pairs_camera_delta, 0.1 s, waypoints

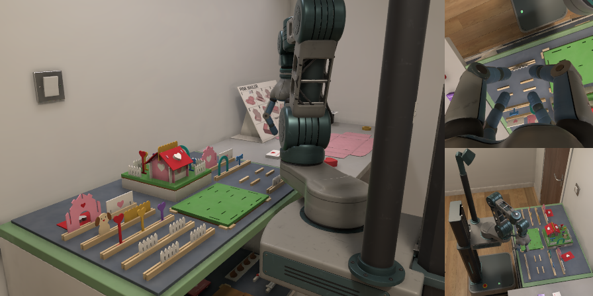R 201 -56 1144, 1 96 27, -99 -3 14, 49, tips 0 -31 158, 37 0 158, 0 37 158, -37 0 158. Base. Camera 470, 0 -96 -27

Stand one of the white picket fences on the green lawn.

position x=-6 y=+24 z=+12 rotation rx=+0.4 ry=+22.3 rz=+6.3 grip=-17 thumb thumb_x=+0 thumb_y=+7 thumb_z=+0 index index_x=-12 index_y=+0 index_z=+0 middle middle_x=+0 middle_y=-10 middle_z=+0 ring ring_x=+12 ring_y=+0 ring_z=+0 | base forward=+1 left=+0 turn_left=+0.0
